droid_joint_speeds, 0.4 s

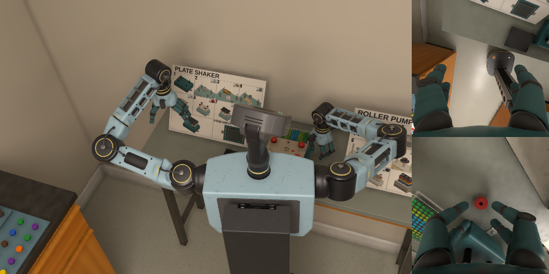R joints 77 46 -97 95 -100 74 18, 483 -208 35, 0 0 -100, -84 -54 0, 38, tips 19 -27 131, 19 27 131, -19 27 131, -19 -27 131. L joints 112 77 -82 113 -73 115 -51, 379 347 345, 0 0 -100, 0 -100 0, 112, tips 19 66 131, 19 -66 131, -19 -66 131, -19 66 131. Torso joints 779. Base. Camera -830 -96 1638, 64 17 -75, 12 -99 -12

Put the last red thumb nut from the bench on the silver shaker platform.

[-0.05, -0.03, -0.02, -0.05, -0.04, -0.06, 0.00, 0.66, 0.000, 0.000, 0.000, 0.000, 0.000, 0.000, 0.000, 0.000, 0.000, 0.000, 0.000, 0.000, 0.00, 0.00, 0.00, 0.00, 0.00, 0.00, 0.00, 0.00, 0.000, 0.000, 0.000, 0.000, 0.000, 0.000, 0.000, 0.000, 0.000, 0.000, 0.000, 0.000, 0.000, 0.000, 0.000, 0.000]
